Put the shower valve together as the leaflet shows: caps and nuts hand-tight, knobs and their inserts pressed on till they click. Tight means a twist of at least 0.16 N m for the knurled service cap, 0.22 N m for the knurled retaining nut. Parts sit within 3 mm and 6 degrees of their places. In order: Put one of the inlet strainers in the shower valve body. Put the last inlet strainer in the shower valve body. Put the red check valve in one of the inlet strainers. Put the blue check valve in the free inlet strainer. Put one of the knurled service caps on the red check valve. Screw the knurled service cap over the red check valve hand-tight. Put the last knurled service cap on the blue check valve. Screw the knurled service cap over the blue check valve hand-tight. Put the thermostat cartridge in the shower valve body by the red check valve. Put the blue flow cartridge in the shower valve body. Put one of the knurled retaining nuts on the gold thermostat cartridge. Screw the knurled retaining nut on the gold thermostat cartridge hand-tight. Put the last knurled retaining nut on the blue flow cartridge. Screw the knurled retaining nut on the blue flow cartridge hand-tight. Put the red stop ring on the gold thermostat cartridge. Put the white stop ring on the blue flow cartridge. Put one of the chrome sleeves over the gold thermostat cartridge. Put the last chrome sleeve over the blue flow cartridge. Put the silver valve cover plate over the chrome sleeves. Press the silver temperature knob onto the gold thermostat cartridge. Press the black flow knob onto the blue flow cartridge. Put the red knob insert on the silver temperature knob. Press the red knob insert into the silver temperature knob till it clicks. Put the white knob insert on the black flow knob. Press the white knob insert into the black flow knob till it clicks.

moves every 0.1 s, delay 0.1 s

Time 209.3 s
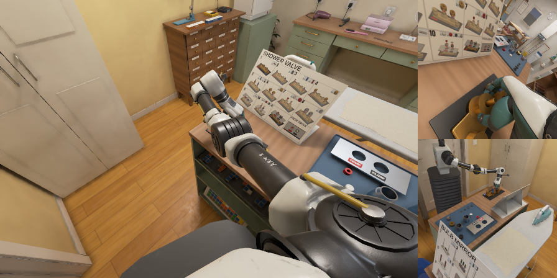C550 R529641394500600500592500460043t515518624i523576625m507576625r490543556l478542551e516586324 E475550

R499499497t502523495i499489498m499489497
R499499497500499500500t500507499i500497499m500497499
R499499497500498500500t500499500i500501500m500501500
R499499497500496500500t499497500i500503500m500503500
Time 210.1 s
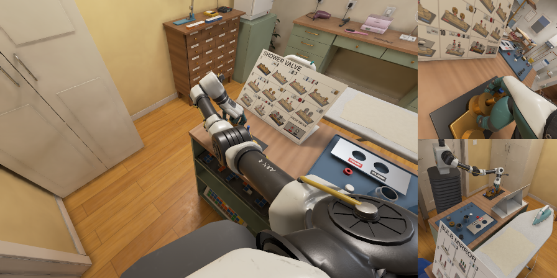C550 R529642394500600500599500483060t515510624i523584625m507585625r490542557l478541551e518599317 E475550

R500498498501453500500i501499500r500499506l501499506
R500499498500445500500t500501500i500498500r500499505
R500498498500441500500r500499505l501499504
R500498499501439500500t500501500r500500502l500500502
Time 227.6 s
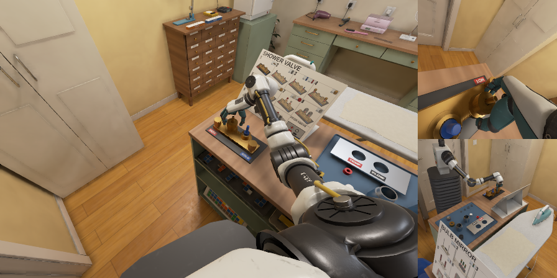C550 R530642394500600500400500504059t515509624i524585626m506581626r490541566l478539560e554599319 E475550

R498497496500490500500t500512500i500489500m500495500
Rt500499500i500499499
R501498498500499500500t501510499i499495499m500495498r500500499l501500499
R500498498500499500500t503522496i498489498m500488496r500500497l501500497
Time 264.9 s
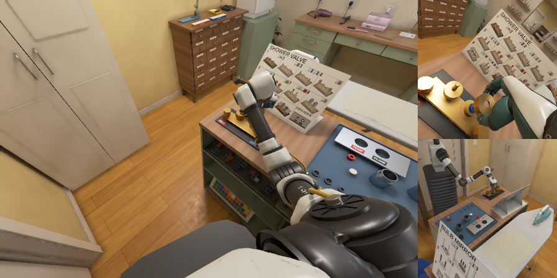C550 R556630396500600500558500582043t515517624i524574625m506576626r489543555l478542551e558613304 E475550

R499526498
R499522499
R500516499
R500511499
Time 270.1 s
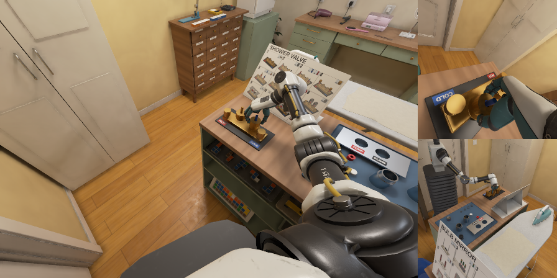C550 R556642396499600500403499523045t515516624i524576625m506576625r490540565l479539559e574595314 E475550

R501498499500523499500m500484495r500500497l501500497
R501498498500538499500t503532491i498483496m499483495r500500497l501501497
R500498498500545500500m499482495
R500498498501547501500r500500497l500500498
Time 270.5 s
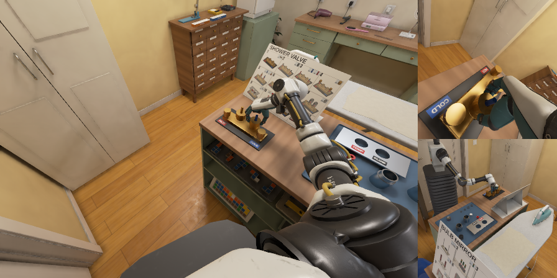C550 R557642396500600500420500561043t515518624i524576625m506576625r490540561l479540555e583599304 E475550

R499498498501547500500r500500497l500500498
R499498498500547500500
R499498499500549500500
R500498499500553500500t502531491r500501498l500501498
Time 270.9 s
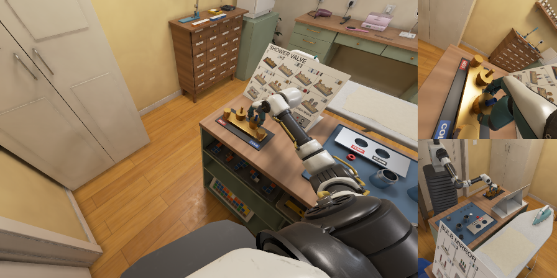C550 R556642396499600500472500596043t515518624i524576625m506576626r490540559l479540553e582607296 E475550

R500498499500558499500
R500498499500561499500
R499498499500562499500r499501499l500501499
R500498499500562499500
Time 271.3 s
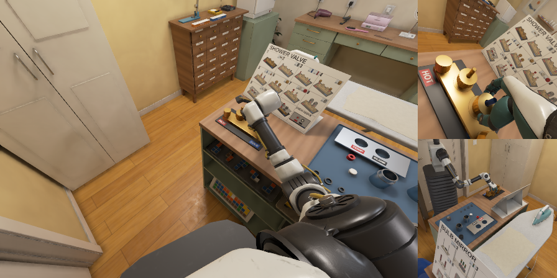C550 R557642396499600501550500587043t515517624i524575625m506576626r490541557l479541551e561616298 E475550

R500498498499561500500
R499498498499561500500r500502499
R499498498499561500500
R499498498499555499500
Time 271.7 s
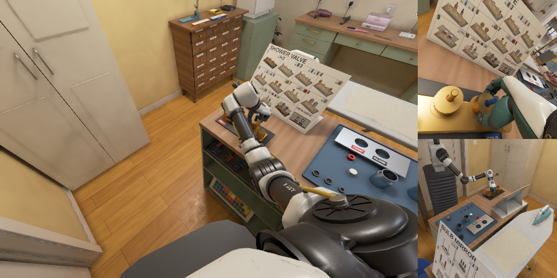C550 R557642396499600501599501512043t515517624i524575625m506575626r490543556l478541551e541610311 E475550

R499498498499546499500
R499498498500538500500
R499498498500534500500
R499498498500524500500
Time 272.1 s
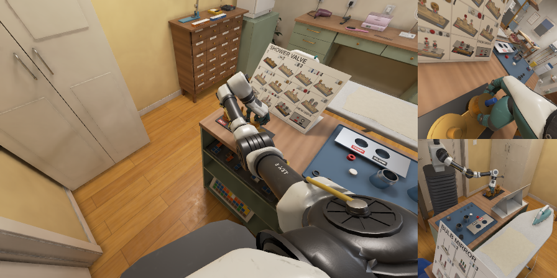C550 R557642396500600500592500462043t515517624i524575625m506576626r490543556l478541551e533594323 E475550

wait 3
Rt501520496i499490498m500489497
Rt500503500i500498500m500498500
R499498498500499500500t500498500i500502500m500502500
R499498499501496500500t500496500i500504500m500504500
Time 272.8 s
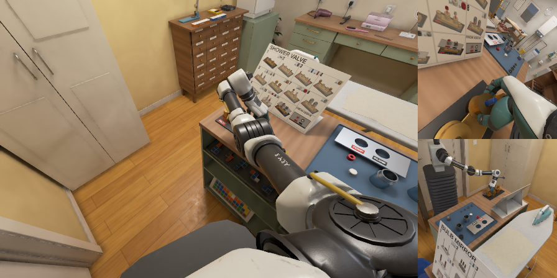C550 R557642396500600500590500457045t515516625i524576625m506577626r490543556l478541551e531590326 E475550

R499498499501485500500t500492500i500508500m500507500r500499501l500499501
R499498498500474500500t500492500i499510500m500509500r500499502
R500498498500466500500t500495500i499507500m500506499r500498506l500499504
R501498498500459500500t500499500i500501500m500502499r500499504l501499504
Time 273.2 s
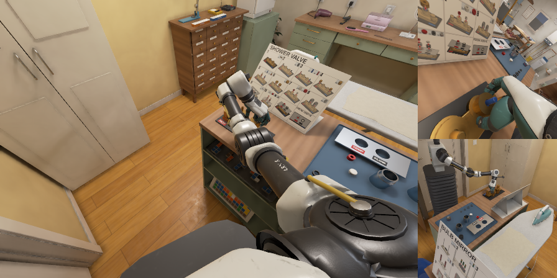C550 R556642396500600500598500480062t515508625i524585625m506585626r490542557l478541551e535601319 E475550

R501498498500451500500t500501500m500499500r500497504l501499506
R500499498500445500500r500499505
R500498499501442500500i500499500m500499500l500500504
R500498499501440500500l500500502
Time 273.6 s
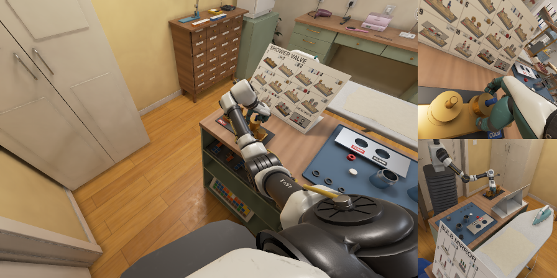C550 R557642396500600500589500546061t515509625i524585625m506585626r490540564l479539558e548614305 E475550

R500498499501439500500r500500502
R500498498501438500500r500500501
R499497499501439500500
R499497499500442500500
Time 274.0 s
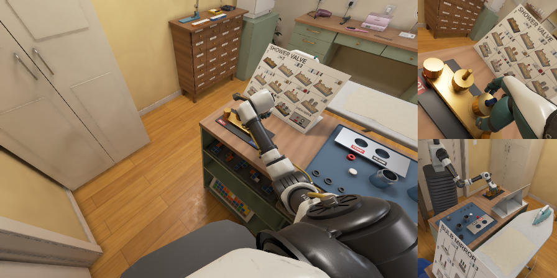C550 R557642396501600500526500597061t515509625i524585625m506585625r490540566l479539559e571614296 E475550

R499497499500447501500
R500498499500450501500
R500498500500453501500
R500498501500455501500
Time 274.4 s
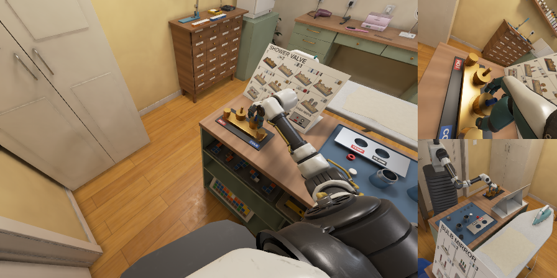C550 R556642396501600500455500589061t515509625i524585625m506585625r490540566l479539559e584604298 E475550

R501497501500455501500
R501497500499455501500
R500497500500454501500t500502500i500497500m500498500
R497497499500465501500t500511500i500488500m500488500
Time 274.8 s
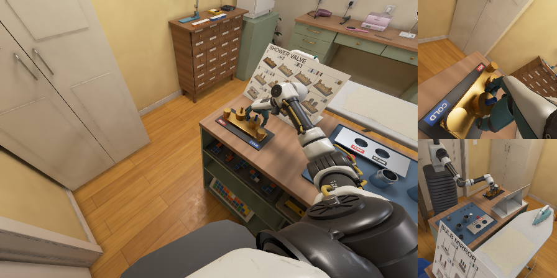C550 R557642396500600500408500540060t515509625i524584625m506584625r490540566l479539559e578597310 E475550

R497497498500482500500t500511500i500488500
R499498497500494500500t500511500i500488500m500488500
Rt500500499i500499500m500499500
R501498498500499500500t501512498i499494499m500495498r500501499l500500499
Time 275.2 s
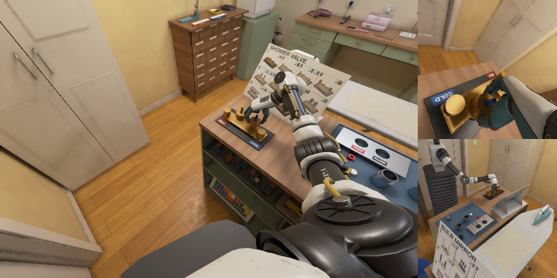C550 R556642396499600501403499524045t515515625i524575626m506575626r490540566l479539559e574595314 E475550

Rt502524495i498488497m500489496r500500497l501500497
R501498499500512499500t503531492i498483496m500485495
R501498498500530499500r500500497
R501498498500543500500t503532492i498482496m499483495r500500497l500500498
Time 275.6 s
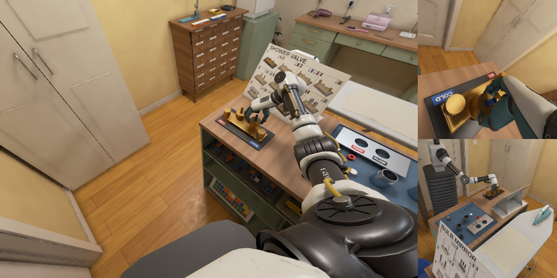C550 R556642396500600500406500533043t515517624i524575625m506575625r490540563l479539557e578597310 E475550

R500498498500547500500r500500497l500500498
R500498498500547500500t503531492r500500497l500501498
R499498498501547500500r500500497l501501498
R499498498501548500500
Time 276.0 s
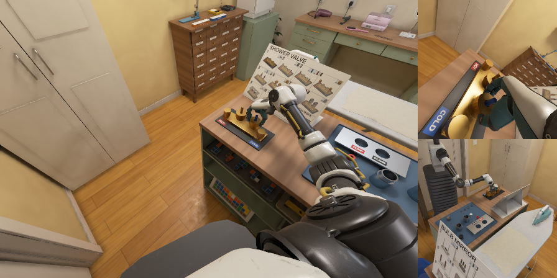C550 R556642396500600500442500582043t515517624i525575625m506575625r490540560l479540554e584603298 E475550

R499498498501550500500r500501498l500501498
R499498498500554500500
R499498498500558500500
R499498499500562500500r499501498l500501499
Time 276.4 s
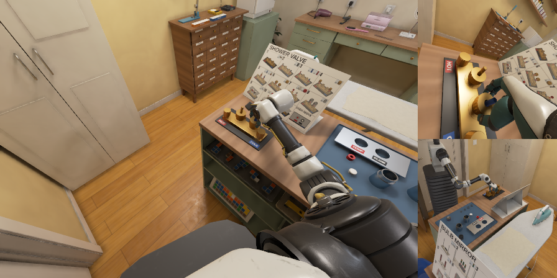C550 R556642396499600500507500600043t515517624i525575625m506575625r490541558l479541552e571614296 E475550

R499498499500563500500
R499498499499562499500
R498498499499563499500r500502499
R498498499500560499500
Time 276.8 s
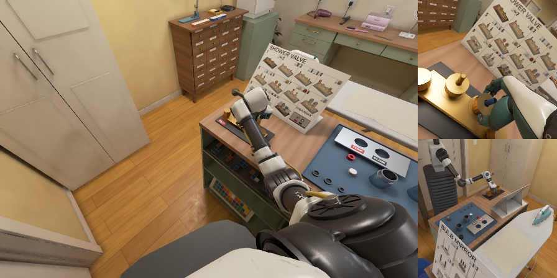C550 R557642397499600500579501561043t515517624i525575625m505574625r490542556l478542551e548614306 E475550

R498498499500558499500
R498498499500551500500
R498498499500543500500
R499498499500537500500
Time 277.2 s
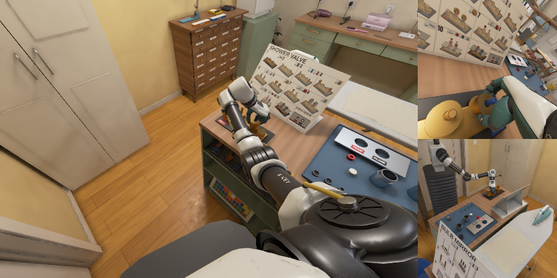C550 R557642396500600501600500492042t514517624i525574625m505574625r490543556l478542551e535601319 E475550

R499498499500532500500
R498498499500521500500
hold
hold
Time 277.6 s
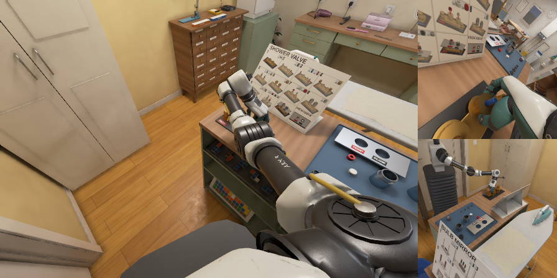C550 R557642396500600500591500458042t514517624i525574625m505574625r490543556l478542551e531590326 E475550

Rt505532492i497482496
Rt505530492i497483496m501484495
Rt502515498i498492499m501492498
Rt499500500i501500500m499500500
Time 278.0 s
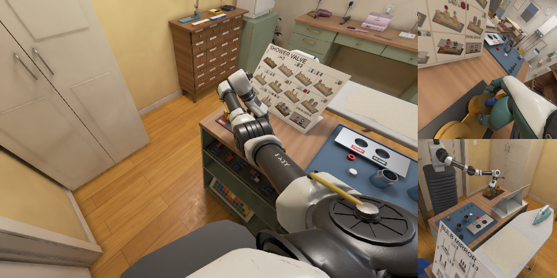C550 R557642396500600500590500457043t514517624i524575625m506574625r490543556l478542551e531590326 E475550

R499498500500499500500t499498500i500502500m499502500
R499498500500498500500t500496500i500504500m500504500
R499498500501490500500t501491500i500510500m501510500r500498502l500499502
R499498499501478500500t501492500i499510500m501510500r500499504
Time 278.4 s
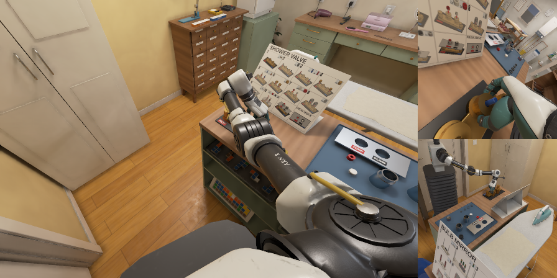C550 R557642397500600501592500462053t514512625i525580626m505580626r490543556l478542551e532591325 E475550

R500498497500469500500t501496500i499505500r500498507l501498505
R500498497500464500500t501500500m501501500l500499504
R500498498500456500500i500498500r500500504l500500503
R500499499500448500500t500501500m500498500r500500502l500500502
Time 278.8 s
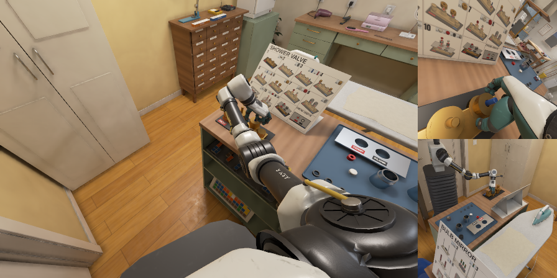C550 R557642396500600500598500518062t515508625i524585626m506586626r490541563l478540557e538607314 E475550

R500498498501443500500t500501500r500500502
R500498498501440500500r500500502l500500502
R500498498501440500500r500500502l500500501
R500498499500439500500r500499501
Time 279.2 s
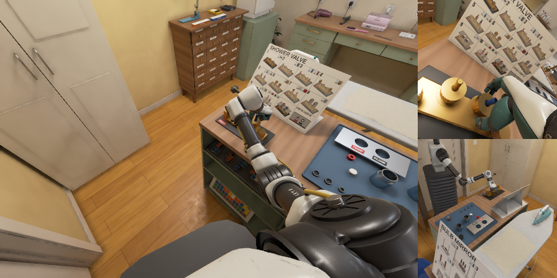C550 R557642396500600500563500578061t515509625i524584626m506585626r490541565l478540558e556616301 E475550

R499498499500439500500r500499501l501499501
R499497499501440500500
R499497499501444501500
R500497499500449501500
